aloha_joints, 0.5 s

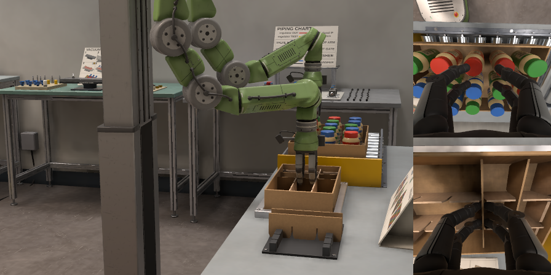R joints -23 -5 23 75 145 110 83, 432 -41 -2, 2 3 -100, 9 100 3, 2, tips 19 -8 147, 18 10 147, -18 10 146, -18 -8 146. L joints 24 2 22 93 111 158 -9, 442 360 136, 0 0 -100, 11 99 0, 44, tips 18 30 147, 18 -30 147, -18 -30 147, -18 30 147. Torso joints 846. Base. Camera 454 -1881 474, -17 97 -19, 99 17 -1
[0.424, 0.026, 0.389, 1.621, 1.939, 2.763, -0.162, 0.35, 0.018, 0.030, 0.147, 0.018, -0.030, 0.147, -0.018, -0.030, 0.147, -0.018, 0.030, 0.147, -0.408, -0.095, 0.401, 1.304, 2.536, 1.923, 1.446, 0.01, 0.019, -0.008, 0.147, 0.018, 0.010, 0.147, -0.018, 0.010, 0.146, -0.018, -0.008, 0.146, 0.846, 0.000, 0.000, 0.000]

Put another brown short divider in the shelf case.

[0.424, 0.025, 0.391, 1.621, 1.938, 2.764, -0.163, 0.35, 0.018, 0.030, 0.146, 0.018, -0.030, 0.147, -0.018, -0.030, 0.147, -0.018, 0.030, 0.147, -0.373, -0.166, 0.508, 1.389, 2.443, 2.098, 1.318, 0.14, 0.019, -0.017, 0.147, 0.018, 0.016, 0.147, -0.018, 0.017, 0.146, -0.018, -0.016, 0.146, 0.846, 0.000, 0.000, 0.000]
